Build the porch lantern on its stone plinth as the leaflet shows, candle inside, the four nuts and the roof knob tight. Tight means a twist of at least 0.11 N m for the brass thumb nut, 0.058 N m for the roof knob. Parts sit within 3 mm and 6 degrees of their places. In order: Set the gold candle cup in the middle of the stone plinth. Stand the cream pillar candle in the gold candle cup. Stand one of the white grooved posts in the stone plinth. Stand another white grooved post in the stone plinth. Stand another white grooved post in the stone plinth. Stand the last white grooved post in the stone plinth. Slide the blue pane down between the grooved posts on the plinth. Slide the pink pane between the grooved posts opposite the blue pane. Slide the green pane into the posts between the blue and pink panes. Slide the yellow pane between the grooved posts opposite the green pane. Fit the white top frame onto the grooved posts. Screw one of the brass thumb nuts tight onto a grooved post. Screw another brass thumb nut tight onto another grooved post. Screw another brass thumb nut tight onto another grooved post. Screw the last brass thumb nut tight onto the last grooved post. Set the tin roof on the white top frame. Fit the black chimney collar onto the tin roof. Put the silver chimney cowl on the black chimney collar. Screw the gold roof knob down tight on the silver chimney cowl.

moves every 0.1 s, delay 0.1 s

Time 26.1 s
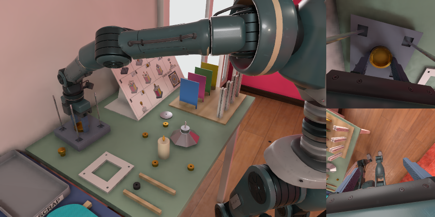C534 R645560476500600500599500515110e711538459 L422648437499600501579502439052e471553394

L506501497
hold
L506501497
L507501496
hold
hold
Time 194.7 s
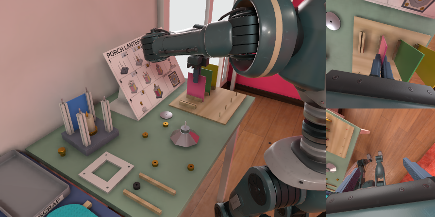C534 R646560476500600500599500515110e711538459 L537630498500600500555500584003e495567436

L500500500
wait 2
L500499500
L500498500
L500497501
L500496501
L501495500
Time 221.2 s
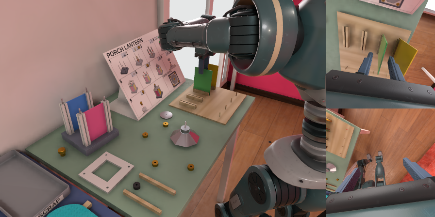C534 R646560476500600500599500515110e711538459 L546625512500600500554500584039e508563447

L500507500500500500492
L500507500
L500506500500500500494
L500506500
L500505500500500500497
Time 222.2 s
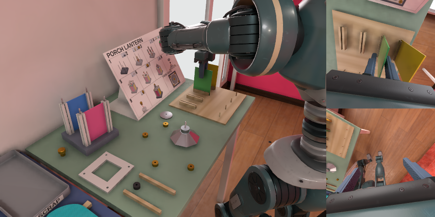C534 R646560476500600500599500515110e711538459 L546631512500600500554500584022e509565447

hold
L500500500500500500478
hold
hold
hold
hold
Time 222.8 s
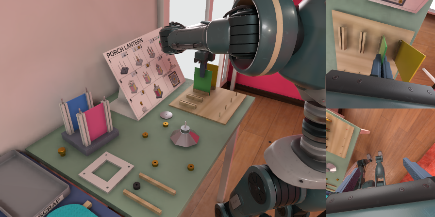C534 R646560476500600500599500515110e711538459 L546631512500600500554500584003e509566447

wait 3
L500498499
L500497499
L499496500
L499495500
L500494500500500501500
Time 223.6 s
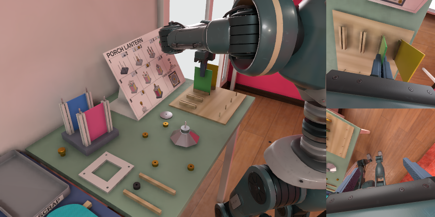C534 R646560476500600500599500515110e711538459 L546630512501600500554500584002e509565447

L500493500
L500492500
L500491500
L500489500
L500488500
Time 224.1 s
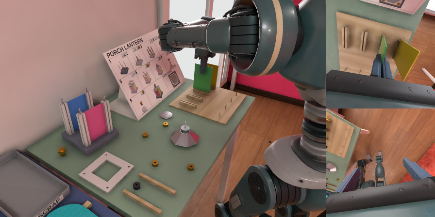C534 R645560476500600500599500515110e711538459 L546626512500600500554500584002e508563447

L498485498
L496481495
L493475489
L490471484
L488471481
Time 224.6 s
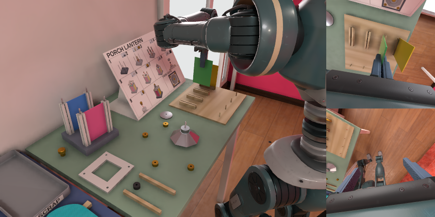C534 R646560476500600500599500515110e711538459 L544616509500600500554500584002e504559446

L487474479
L485476477
L484478476
L482480474499501499500
L478481472
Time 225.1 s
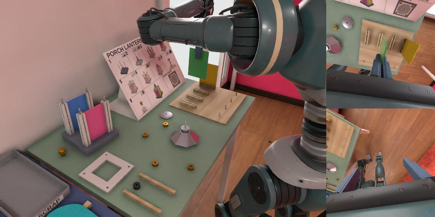C534 R646560476500600500599500515110e711538459 L537601497500600501554500584002e492554437

L475482470500501500500
L474483469
L472483466499502500500
L470484465499502500500
L468485466
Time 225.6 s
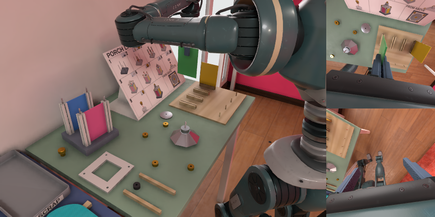C534 R646560476500600500599500515110e711538459 L523591480500600501556499583002e479549420

L467485467499502500500
L467486467
L467487467500501500500
L467490468500501500500
L468492469499502500500
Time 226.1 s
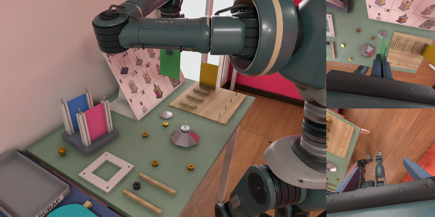C534 R646560476500600500599500515110e711538459 L505583461500600501559499581002e470544396

L469495471
L470497472
L470498474500501500500
L469499475e505497466
L465499475500501501500e506498468
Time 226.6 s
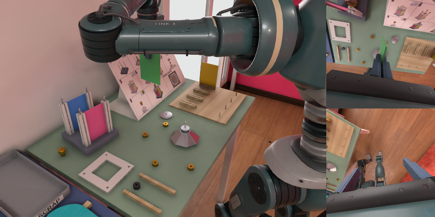C534 R646560476500600500599500515110e711538459 L487581445501600500561500580002e470540373

L462499476e506497471
L461499478
L461501479500501500500
L461501479
L461500481
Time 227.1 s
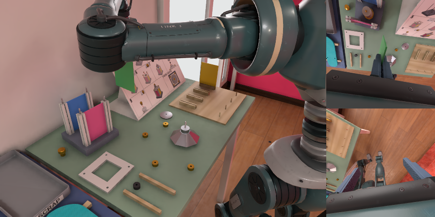C534 R646560476500600500599500515110e711538459 L466581432501600500562499578002e474538358

L460499482
L461499484500501501500
L464499487e500503500
L467499490
L471499493
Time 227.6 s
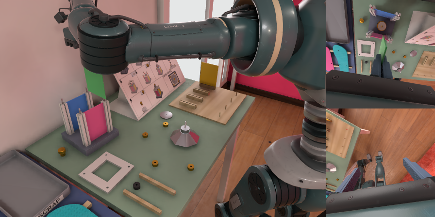C534 R646560476500600500599500515110e711538459 L445580423500600500563499578002e475538355

L474500495
L478501499
L479502502
L480504503
L482506503
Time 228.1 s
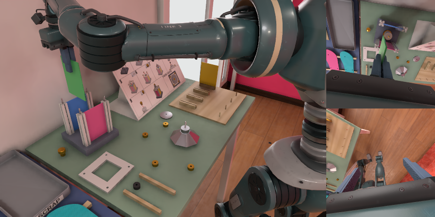C534 R646560476500600500599500515110e711538459 L431581421500600500563500578002e473538360

L486507503
L491507502
L496506501
L499505500
L500505500
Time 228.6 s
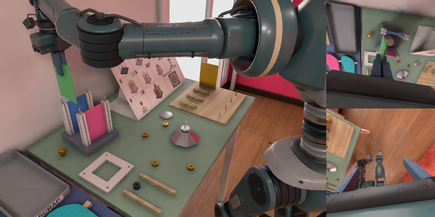C534 R645560476500600500599500515110e711538459 L424584422500600500563500578002e472539365

L500505500
L500505500
L500503500
hold
hold
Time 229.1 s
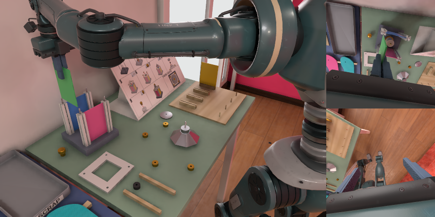C534 R645560476500600500599500515110e711538459 L424587422500600500563500578002e472539364

L500500501
hold
L500501501
L499502501499500499500
L499502501
L500502501
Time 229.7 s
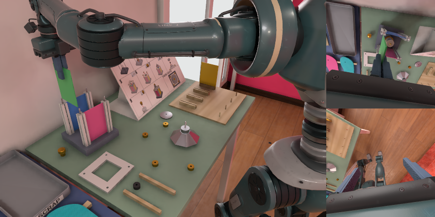C534 R646560476500600500599500515110e711538459 L424587423500600500563500578002e472539365

L501503500
L500504500
L499504500
L500505500
L500505500
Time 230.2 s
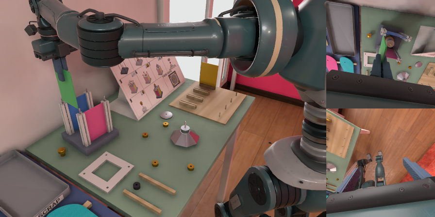C534 R645560476500600500599500515110e711538459 L424589423501600499563500578002e472539366

L500504500
L500504500
L500503500
L500502500
L501502500
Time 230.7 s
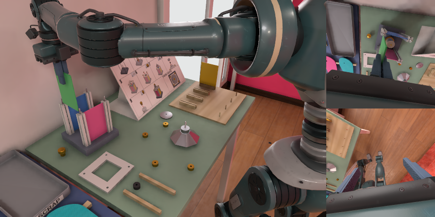C534 R645560476500600500599500515110e711538459 L424592423501600499563500578002e472539365

hold
L500501500
hold
hold
hold
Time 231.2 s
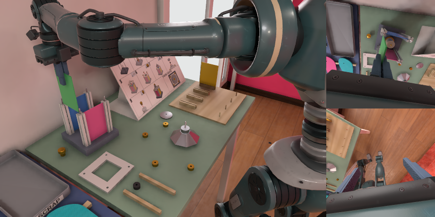C534 R646560476500600500599500515110e711538459 L424592423501600499563500578002e472539365

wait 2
L500501501
hold
L500501500
hold
L500501500
L500501500
L500501500
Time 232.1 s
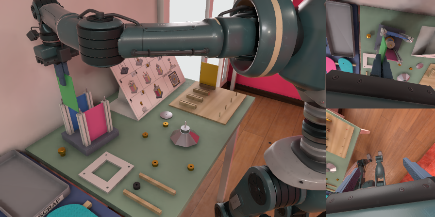C534 R646560476500600500599500515110e711538459 L424593423501600499563500578002e472539365

L500501499
L500501499
L500502500
hold
hold
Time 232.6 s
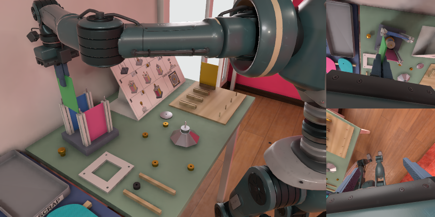C534 R646560476500600500599500515110e711538459 L424594423501600499563500578002e472539365

L500501500
hold
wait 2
L500501501
L500502501
L500503500
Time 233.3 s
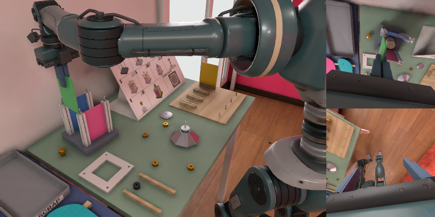C534 R646560476500600500599500515110e711538459 L424594423501600500563500578002e472539365

L500503499
L500504499
L500504500
L499504501
L499504500
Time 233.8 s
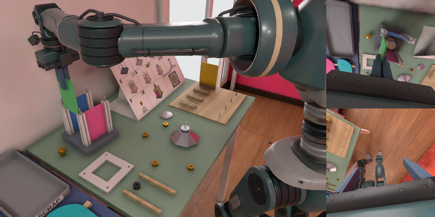C534 R646560476500600500599500515110e711538459 L424597423501600499563500578002e472539365

L500504500
L500504500
L500504500
L500505500
L500505500
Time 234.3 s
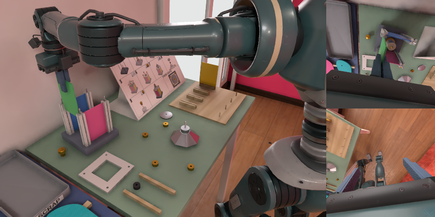C534 R646560476500600500599500515110e711538459 L424599423501600500563500578002e472539366

L500504500
L501504500
L501505500
L500505500
L500505500
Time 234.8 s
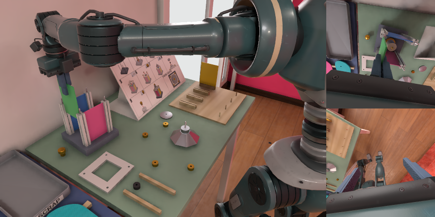C534 R646560476500600500599500515110e711538459 L424602423501600499563500578002e472539366

L500505500
L500506500
L500507500
L500507500
L500506500
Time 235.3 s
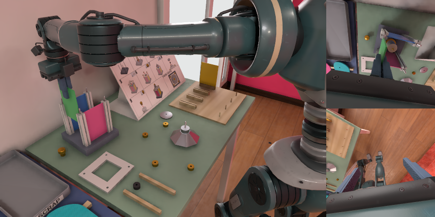C534 R646560476500600500599500515110e711538459 L424605423501600499563500578002e471540366

L500506499
L500507499
L500507500
L500507501
L500507500
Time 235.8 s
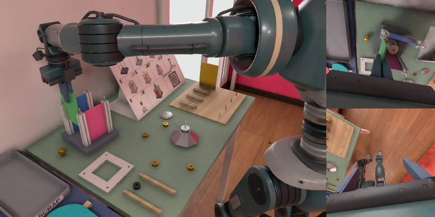C534 R645560476500600500599500515110e711538459 L424609423501600499563500578002e471540367

L500507500
L500507500
L500506500
L500506500
L500507500
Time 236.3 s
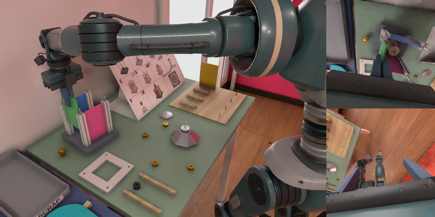C534 R645560476500600500599500515110e711538459 L424613423501600499563500578002e471540368

L500507500
L500506500
L500506500
L500507499
L500507499
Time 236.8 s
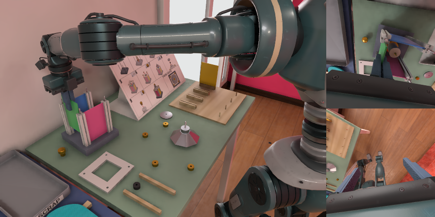C534 R646560476500600500599500515110e711538459 L424616423501600499563500578002e471541369

L499506500
L499506500
L500506499
L500506499
L500506500
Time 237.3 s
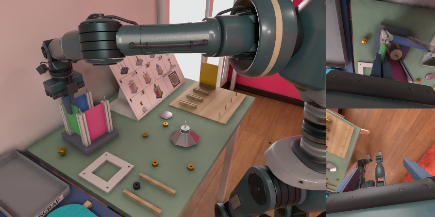C534 R646560476500600500599500515110e711538459 L424620423501600500563500578002e471541370

L500505500
L500505500
L500505500
L500504500
L500504500
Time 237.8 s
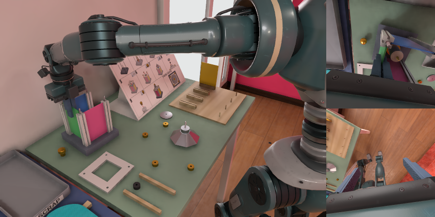C534 R646560476500600500599500515110e711538459 L424623423501600500563500578002e470542371

L501504500
L501503500
L500502500
L500502500
L500502500
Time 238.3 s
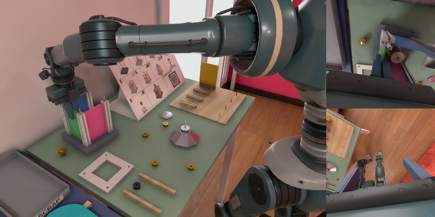C534 R646560476500600500599500515110e711538459 L424625423501600499563500578002e470542371

L500502500
hold
hold
L500502501
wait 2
L500502500500501500520
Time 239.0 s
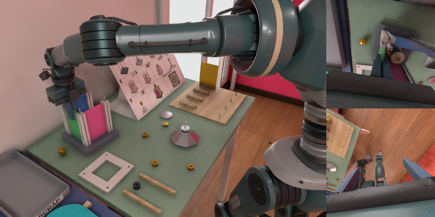C534 R646560476500600500599500515110e711538459 L424626423500600499563500578002e470542372

hold
hold
hold
hold
hold
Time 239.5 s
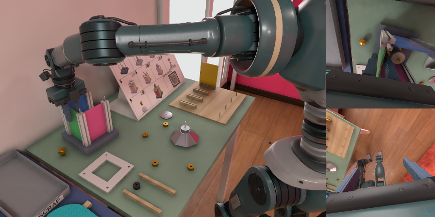C534 R646560476500600500599500515110e711538459 L424626423500600499563500577022e470542372

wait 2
L499498500
L499496500
L500494500
L500491501
L500489500
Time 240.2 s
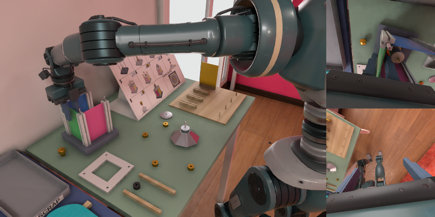C534 R645560476500600500599500515110e711538459 L424625423500600499563500577022e470542371

L500489499
L499488500
L500488500500500500505
L500486500
L500484501500500500504
